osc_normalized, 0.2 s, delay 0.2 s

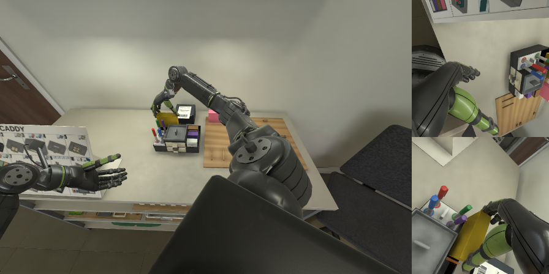R 552 -466 149, -6 -5 -100, 86 50 -8, 96, tips 15 -12 123, 21 100 125, 4 101 125, -12 91 121, -27 91 109. L 464 -144 182, -43 -88 -20, -28 -8 96, 96, tips 15 12 123, 21 -106 124, 4 -106 125, -13 -107 122, -28 -104 102. Base. Head -58 47. Camera 67 -71 621, 36 -58 -73, -85 -53 0

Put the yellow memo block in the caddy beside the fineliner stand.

[-0.004, -0.001, -0.050, 0.000, 0.000, 0.000, -0.72, 0.000, 0.000, 0.000, 0.000, 0.000, 0.000, 0.000, 0.000, 0.000, 0.000, 0.000, 0.000, 0.000, 0.000, 0.000, 0.000, 0.000, 0.000, 0.000, 0.000, 0.000, -1.00, 0.000, 0.000, 0.000, 0.000, 0.000, 0.000, 0.000, 0.000, 0.000, 0.000, 0.000, 0.000, 0.000, 0.000, 0.000, 0.000, 0.000, 0.000, 0.000, 0.000]
